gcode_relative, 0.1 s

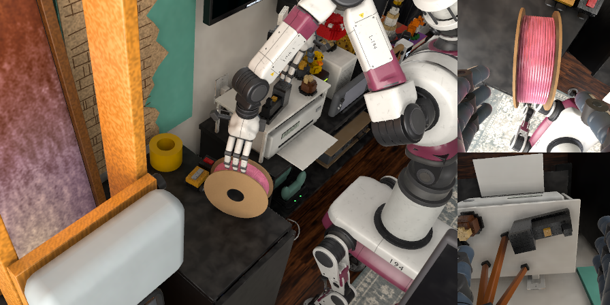R 527 61 325, 0 0 -100, 0 100 0, 126, tips 0 -75 145, 23 74 147, 0 74 147, -23 74 147. L 441 419 250, 0 0 -100, 42 -91 0, 91, tips 0 55 146, 23 -54 147, 0 -54 147, -23 -54 147. Camera -121 1204 1206, 43 -56 -71, -74 -67 8

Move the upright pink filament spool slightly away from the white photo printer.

T2 G91 G1 X0.2 Y0.2 Z-1.8 A0.0 B0.0 C0.0 S87.4
T2 M100 (thumb) 0.0 -7.6 -0.3
T2 M100 (index) 0.0 5.3 -1.1
T2 M100 (middle) 0.0 5.3 -1.1
T2 M100 (ring) 0.0 5.3 -1.1
